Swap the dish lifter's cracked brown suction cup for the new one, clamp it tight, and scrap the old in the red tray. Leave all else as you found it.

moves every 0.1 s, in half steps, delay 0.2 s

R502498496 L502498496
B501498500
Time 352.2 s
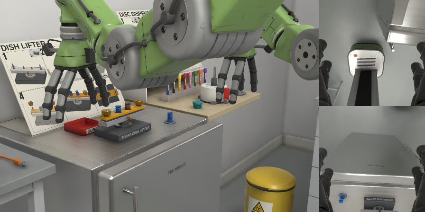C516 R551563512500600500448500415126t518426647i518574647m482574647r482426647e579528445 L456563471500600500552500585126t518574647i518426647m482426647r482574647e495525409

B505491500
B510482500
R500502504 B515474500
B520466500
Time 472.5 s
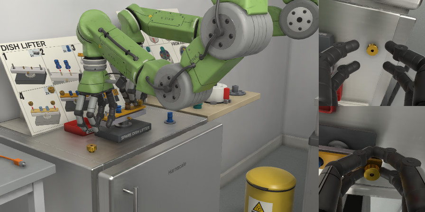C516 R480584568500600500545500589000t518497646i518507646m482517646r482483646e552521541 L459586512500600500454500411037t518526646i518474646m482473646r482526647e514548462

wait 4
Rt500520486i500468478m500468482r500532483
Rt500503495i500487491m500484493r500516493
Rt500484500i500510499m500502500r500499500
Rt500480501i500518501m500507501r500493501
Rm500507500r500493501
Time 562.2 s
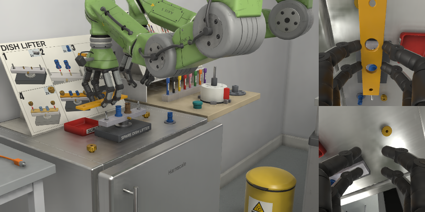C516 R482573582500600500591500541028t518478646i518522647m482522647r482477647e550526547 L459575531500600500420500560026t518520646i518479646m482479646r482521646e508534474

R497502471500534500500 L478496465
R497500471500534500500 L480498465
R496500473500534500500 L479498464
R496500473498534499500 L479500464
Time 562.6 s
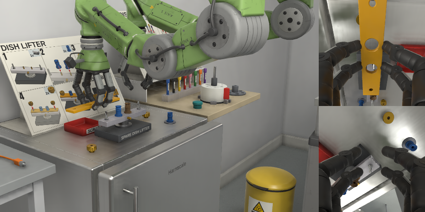C516 R481573576500600501599500517028t518478646i518522647m482522647r482477647e550528544 L454574523500600500420500560026t518520646i518479646m482479646r482521646e507534471

R495500475500534500500 L479498464
R495500475499532502500 L479496464
R498502474499532502500 L478496465
R500502475500534500500 L479498466
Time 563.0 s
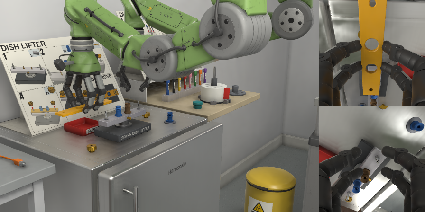C516 R480573571500600501600500492028t518478646i518522647m482522647r482477647e550530543 L449574516500600500420500560026t518520646i518479646m482479646r482521646e506534467

R500502475500534500500 L479500466
R499502477500532500500 L479500466
R497500476500532500500 L481498467
R496500473498532499500 L481498467
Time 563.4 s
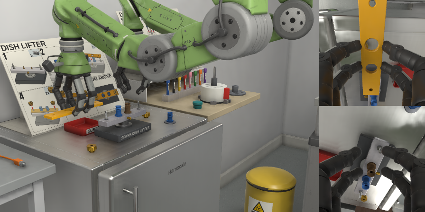C516 R479574566500600500594500467028t518478646i518522647m482522647r482477647e550532541 L444574508500600500420500560026t518520646i518479646m482479646r482521646e504534465

R499502477498530499500 L484498471
R499500481500526500500 L486498475
R500500487500518500500 L490498481
R502500492500510500500 L493498487
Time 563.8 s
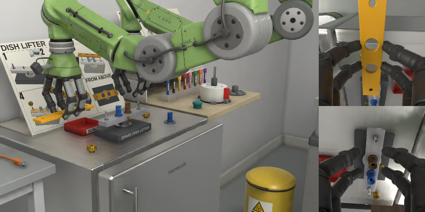C516 R478574561500600500584500446028t518478646i518522647m482522647r482477647e549534539 L440574502500600500420500560026t518520646i518479646m482479646r482521646e503533463

R502498496500506500500 L497498494
hold
hold
hold
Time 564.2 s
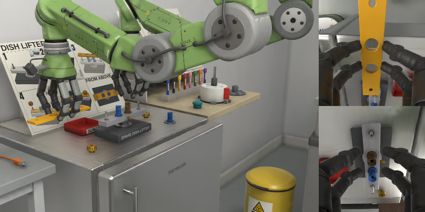C516 R478575559500600500580500439028t518478646i518522647m482522647r482477647e549534539 L438574500500600500420500560026t518520646i518479646m482479646r482521646e502533462

hold
hold
L504498500
R504500502
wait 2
R503498499
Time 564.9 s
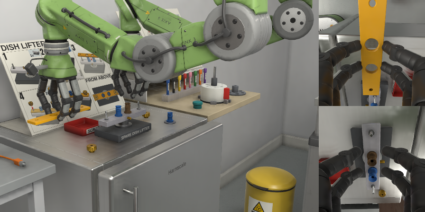C516 R478575560500600500580500440028t518478646i518522647m482522647r482477647e549534539 L438574500500600500420500560026t518520646i518479646m482479646r482521646e503533462

Ri500499500m500499500r500501500
R503502499t500504499i500493498m500493498r500507498
R503504499t500501500i500499500m500499500r500501500
R503510499
R503514499
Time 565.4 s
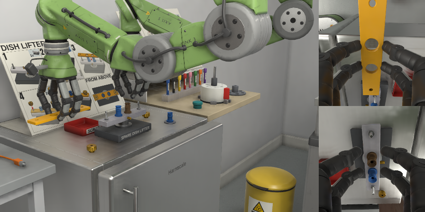C516 R478575559500600500580500440023t518480646i518519646m482519646r482481646e550534539 L438574500500600500420500560026t518520646i518479646m482479646r482521646e503533462

R501518498499500502500
R501520498
R503524499
R504524497
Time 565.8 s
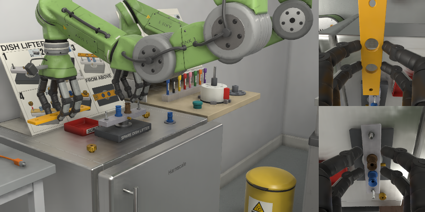C516 R478579559500600500580500440026t518479646i518521647m482521647r482479647e550537539 L438574500500600500420500560026t518520646i518479646m482479646r482521646e503533462

R504520497
R503516499
R502512501
R502508501
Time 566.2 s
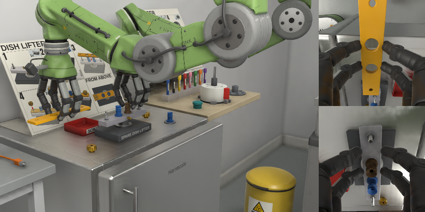C516 R478584559500600500580500440026t518479646i518521647m482521647r482479647e551539538 L438574500500600500420500560026t518520646i518479646m482479646r482521646e503533462

hold
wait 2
R503500499t500505500i500495500m500495500r500505500
R502500501
Ri500495500m500495500r500505500
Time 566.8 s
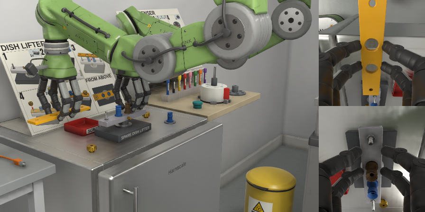C516 R478585559500600500580500440026t518479646i518521647m482521647r482479647e551540538 L438574500500600500420500560026t518520646i518479646m482479646r482521646e503533462

Rt500505500i500495500m500494500r500505500
Ri500495500m500495500r500505500
Rt500505500i500495500m500497500r500506500
Rt500505500i500494499m500500499r500500499
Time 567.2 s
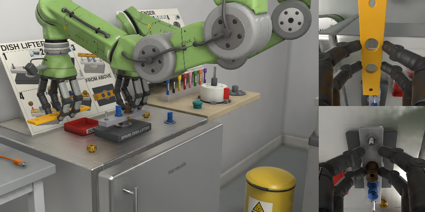C516 R478586559500600500580500440013t518486646i518515647m482515647r482484647e551540538 L438574500500600500420500560026t518520646i518479646m482479646r482521646e503533462

Rt500505500i500495500r500500499
Rt500505500i500495500
Rt500505500i500495500
Rt500501499i500497499m500496499r500504499
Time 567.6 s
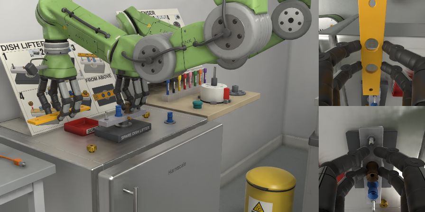C516 R478586559500600500580500440001t518492646i518509647m482516647r482485647e551540538 L438574500500600500420500560026t518520646i518479646m482479646r482521646e503533462

Rt500507496i500488494m500486495r500514495
Rt500515491i500477486m500475488r500525488
Rt500520488i500471481m500469483r500531482
hold
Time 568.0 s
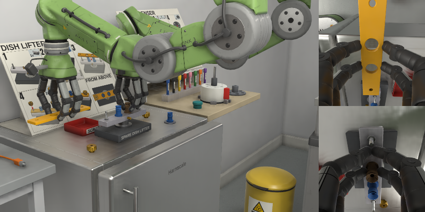C516 R478586559500600500580500440000t518494646i518506646m482514646r482486646e551540538 L438574500500600500420500560026t518520646i518479646m482479646r482521646e503533462

hold
Rr500529484
hold
hold
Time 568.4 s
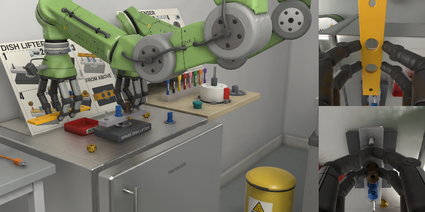C516 R478586560500600500580500440000t518495645i518505645m482513646r482488645e551540538 L438574500500600500420500560026t518520646i518479646m482479646r482521646e503533462

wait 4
R502492501
R502488501
R503490499
R502490496
R502490496
R503490499
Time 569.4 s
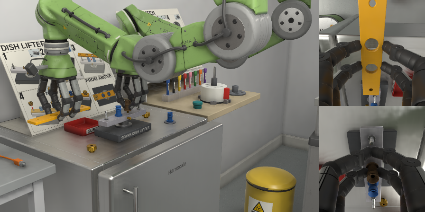C516 R478584560500600500580500440000t518495645i518505645m482513646r482488645e551539538 L438574500500600500420500560026t518520646i518479646m482479646r482521646e503533462

R502490501
R502488501
R504488500
R504490500
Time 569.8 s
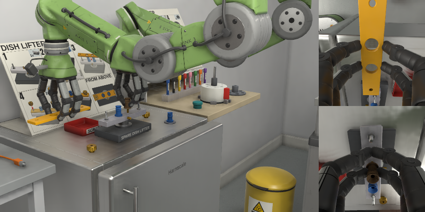C516 R478582559500600500580500440000t518495645i518505645m482513646r482488645e550538539 L438574500500600500420500560026t518520646i518479646m482479646r482521646e503533462

R504490497
R504490497
R503494499
hold
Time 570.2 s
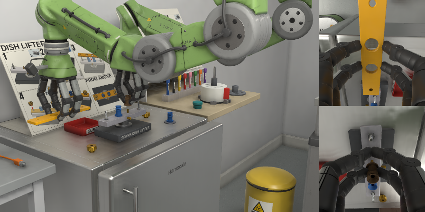C516 R478580559500600500580500440000t518495645i518505645m482513646r482488645e551537538 L438574500500600500420500560026t518520646i518479646m482479646r482521646e503533462

hold
R492496502e486506504
R481492506
R468488505
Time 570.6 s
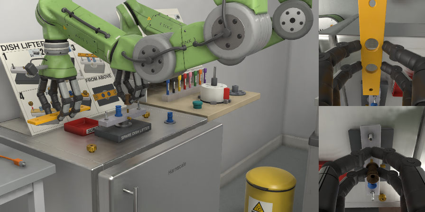C516 R478579560500600500580500440000t518495645i518505645m482513646r482488645e550537539 L438574500500600500420500560026t518520646i518479646m482479646r482521646e503533462

R453486507502498501500
R441494505
R434504501
R429514496
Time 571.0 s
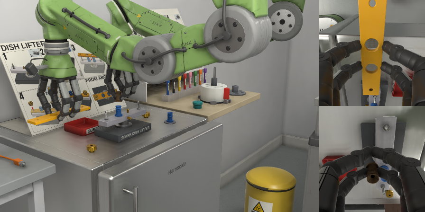C516 R468577561500600500580500440000t518495645i518505645m482513646r482488645e540534541 L438574500500600500420500560026t518520646i518479646m482479646r482521646e503534462

R427520493
R430520492
R433520494
R444528495
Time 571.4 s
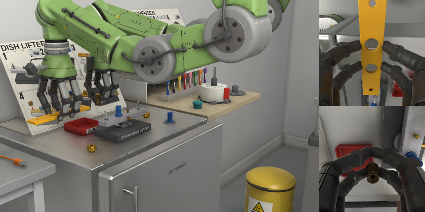C516 R452582560501600500580500440000t518495645i518505645m482513646r482488645e526528542 L438574500500600500420500560026t518520646i518479646m482479646r482521646e503534462

R458540498
R476548498
R491546495
R500536496
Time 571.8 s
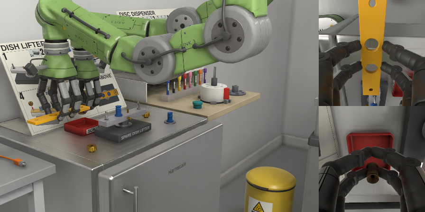C516 R442590560501600500580500440000t518495645i518505645m482513646r482488645e517522543 L438574500500600500420500560026t518520646i518479646m482479646r482521646e503534462

R503524499
R504512500
hold
hold
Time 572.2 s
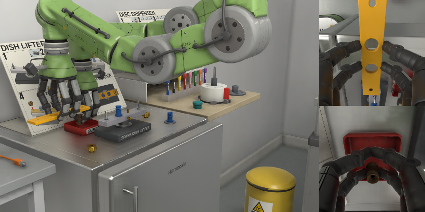C516 R441596559500600500580500440000t518495645i518505645m482513646r482488645e517522543 L438574500500600500420500560026t518520646i518479646m482479646r482521646e503534462

hold
R504500500
R505504498
R505508498
R503510499
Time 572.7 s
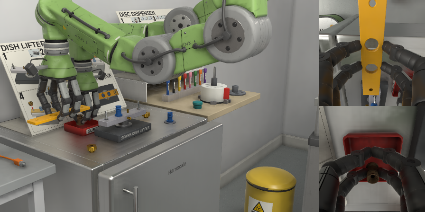C516 R441596559499600501580501440000t518495645i518505645m482513646r482488645e517523543 L438574500500600500420500560026t518520646i518479646m482479646r482521646e503534462

R503510499
R504508500
R504508500
R504508500
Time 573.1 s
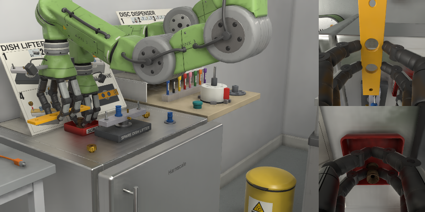C516 R441599559499600500580501440000t518495645i518505645m482513646r482488645e517522543 L438574500500600500420500560026t518520646i518479646m482479646r482521646e503534462

R504506500
hold
hold
hold
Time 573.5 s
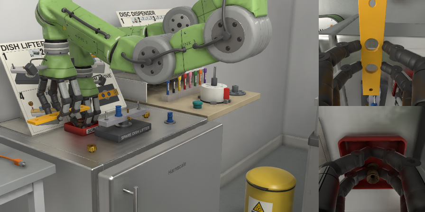C516 R441601559499600500580501440000t518495645i518505645m482513646r482488645e516522543 L438574500500600500420500560026t518520646i518479646m482479646r482521646e503534462

Lt500479491m500532484
hold
R505498498
hold
R504498500
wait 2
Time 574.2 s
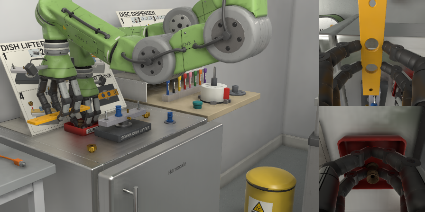C516 R442601559499600500580501440000t518495645i518505645m482513646r482488645e517522543 L438574500500600500420500560026t518520646i518479646m482479646r482521646e503534462

hold
Rt500514492i500477486m500474486r500525487
Rt500502497i500493495m500488494r500511495
Rt500488501i500511501m500503500r500496501
Rt500485502i500516502m500508501r500491502
Rm500509501r500490501
Rt500493501i500510501r500492501
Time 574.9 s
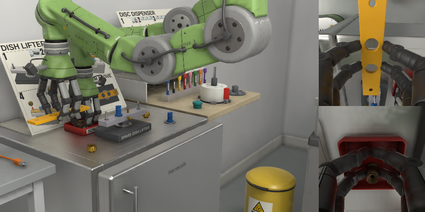C516 R442601559499600500580501440010t518486646i518511645m482516646r482485646e517522543 L438574500500600500420500560026t518520646i518479646m482479646r482521646e503534462

Rm500503500r500497500
hold
hold
hold
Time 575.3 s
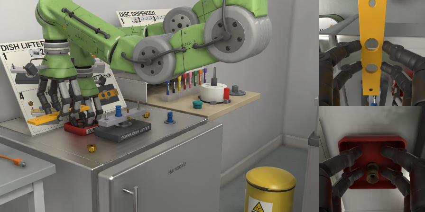C516 R442601559499600500580501440026t518479647i518521646m482521646r482479646e517522543 L438574500500600500420500560026t518520646i518479646m482479646r482521646e503534462

R504496500m500501501
R505490498
R503480499
R502472501m500499500
R502458501
R504448500
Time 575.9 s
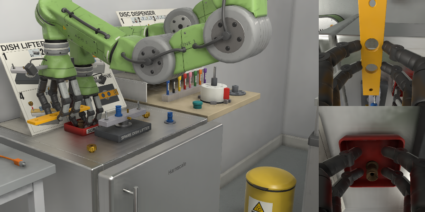C516 R441598559499600500580501440026t518479647i518521646m482522647r482479646e517523543 L438574500500600500420500560026t518520646i518479646m482479646r482521646e503534462

R504456500
R504478500
hold
hold
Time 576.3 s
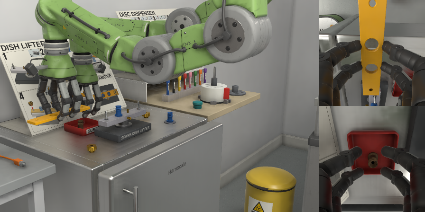C516 R441589559499600501580501440026t518479647i518521646m482521647r482478646e518523543 L438574500500600500420500560026t518520646i518479646m482479646r482521646e503534462

R508488502t500499500i500501500m500501499r500499500e499512502 L502498501
R515476506
R524464511501502498500m500501500
R530452512
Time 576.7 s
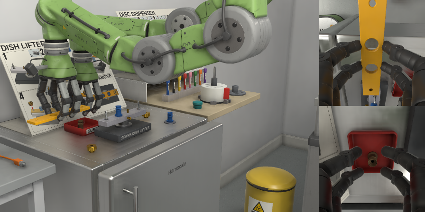C516 R442588560499600501580501440027t518478647i518522646m482521646r482478646e519525543 L438575500500600500420500560026t518520646i518479646m482479646r482521646e502534463

R543446514
R552446517498500499500
R563460522
R574478526
